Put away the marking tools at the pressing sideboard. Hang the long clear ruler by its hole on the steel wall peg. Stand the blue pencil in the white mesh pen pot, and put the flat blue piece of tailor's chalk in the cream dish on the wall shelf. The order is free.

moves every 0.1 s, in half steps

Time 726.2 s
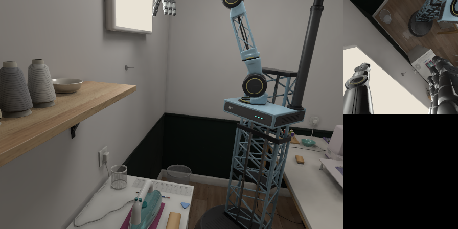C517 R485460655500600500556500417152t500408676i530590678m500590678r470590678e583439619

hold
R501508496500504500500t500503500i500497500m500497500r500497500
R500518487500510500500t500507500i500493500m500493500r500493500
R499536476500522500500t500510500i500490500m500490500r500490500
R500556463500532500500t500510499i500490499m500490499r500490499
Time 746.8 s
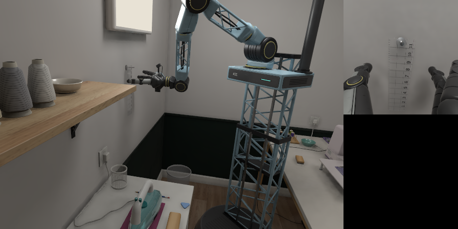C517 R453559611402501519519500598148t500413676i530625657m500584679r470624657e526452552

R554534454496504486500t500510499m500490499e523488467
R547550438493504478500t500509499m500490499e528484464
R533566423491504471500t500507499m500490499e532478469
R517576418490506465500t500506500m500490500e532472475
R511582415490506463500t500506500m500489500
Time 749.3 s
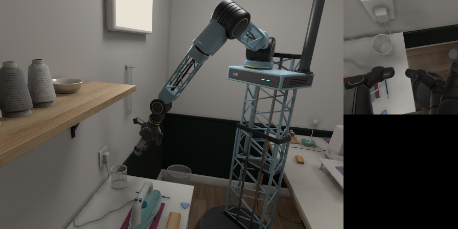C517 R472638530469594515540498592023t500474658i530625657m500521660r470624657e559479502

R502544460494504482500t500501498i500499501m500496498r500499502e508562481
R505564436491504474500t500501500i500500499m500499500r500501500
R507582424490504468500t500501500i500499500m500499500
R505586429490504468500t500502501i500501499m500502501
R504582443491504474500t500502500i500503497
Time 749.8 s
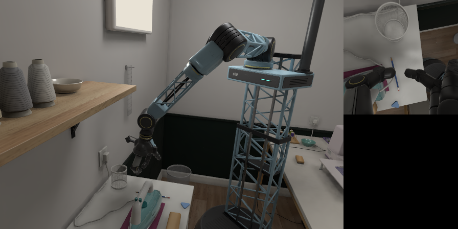C517 R474656514493599510542493590020t500476658i530620661m500519660r470624657e557501500

R502576457493504481500i500503497
R501570474493502489500i500504496
R500560487494500495500i500503497
R498546499i500503497
R499530502
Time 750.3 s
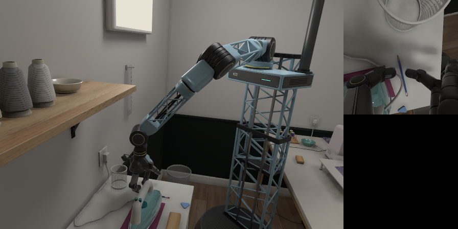C517 R474673507504600507543492590020t500477658i530620661m500520660r470624658e550519506

R497516500
Ri500503497
R500502500i500503497
Ri500503497
Ri500503497
Ri500504496
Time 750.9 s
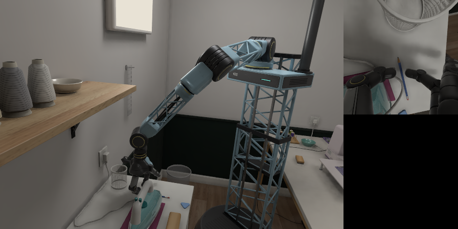C517 R474675507503600506543493590020t500477658i530616664m500520660r470624658e550520507

R500506500
R502510501i500506495
R502512501
R501508498e505514497
R501510498i500505496e507512498
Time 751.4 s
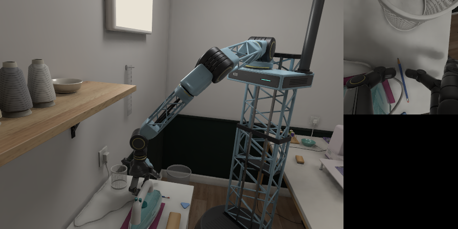C517 R474678507503600506543493590020t500477658i530618663m500520660r470624658e550523507

R500510500i500505496
R499510502i500505496
R499510502i500504496
R500510500i500503497
R500510500
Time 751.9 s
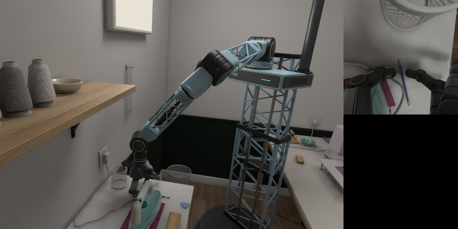C517 R474680507503600506543493590020t500477658i530623658m500520660r470624658e550525507

R500498500
hold
hold
hold
hold
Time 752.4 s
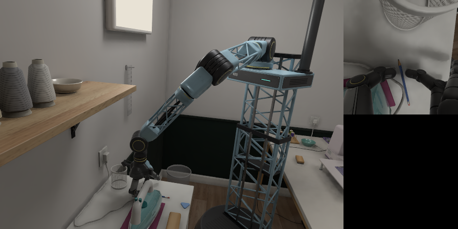C517 R474680507503600506543493590020t500477658i530625657m500520660r470624658e550525507

hold
hold
R497500503497502503500
R495502503493502505500
R496506502
R499510502
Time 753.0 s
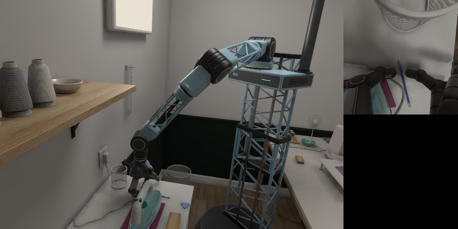C517 R473681507501600503544497590020t500477658i530625657m500521660r470624658e548523508

R500512500
R500500500
hold
hold
hold
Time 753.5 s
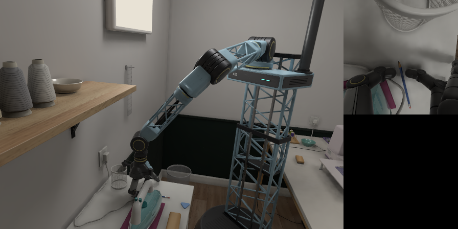C517 R473681507501600503544497590020t500477658i530625657m500521660r470624658e548524508

hold
hold
Rm500499500r500501499
Rt500504500m500496500
Rt500505500m500495500
Rm500495500
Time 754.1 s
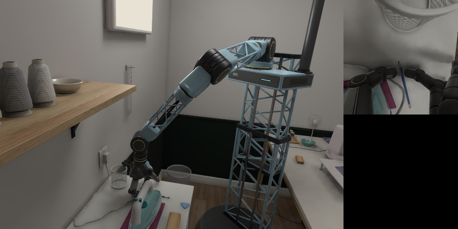C517 R473681507501600503544497590013t500481658i530625657m500517660r470623659e548524508

Rt500504500m500495500
Rt500503500m500495500
Rt500503500m500495500
Rt500504500m500495500
Rt500504500m500495500
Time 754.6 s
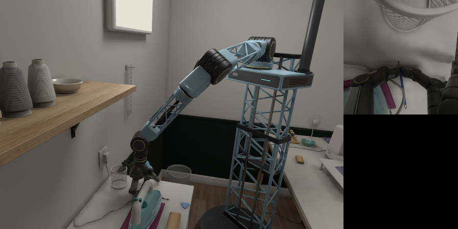C517 R473681507501600503544497590001t500485658i530625657m500510660r470623659e548524508

Rt500504500
Rt500501500m500499500
R500502500t500501499i500499501m500497498r500501499
Rt500503497i500494505m500494496r500498502
Rt500504497i500493506m500492495r500494505
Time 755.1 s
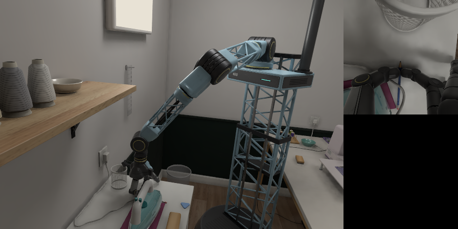C517 R473681507501600503544497590000t500486658i530622660m500509660r470621660e548524508

Ri500492506r500491507
Rt500505497i500492506m500492495r500491507
R500502503i500492506r500494504
R500502500i500492505r500496503
Ri500492505
